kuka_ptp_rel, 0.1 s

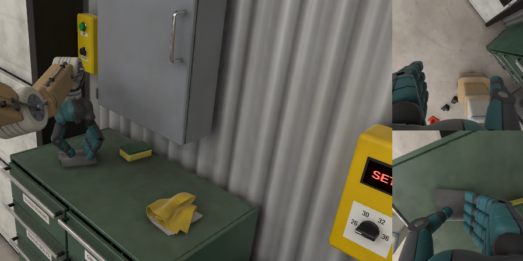R joints 49 24 48 17 -95 64, 666 -392 41, 3 -9 -100, 39 -92 9, 28, tips 0 -26 179, 43 27 183, 14 27 183, -14 27 183, -43 27 183. L joints 48 11 46 13 -93 96, 655 242 -13, 0 0 -100, 0 -100 0, 156, tips 0 97 180, 43 -93 183, 14 -93 183, -14 -93 183, -43 -93 183. Torso joints 680. Camera -474 -667 634, 91 -8 -40, -4 -99 9

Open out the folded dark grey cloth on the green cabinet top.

R: PTP_REL {A1 -0.01, A2 -0.10, A3 -0.43, A4 -0.08, A5 0.44, A6 -0.06}
R: GRIP(42.1)
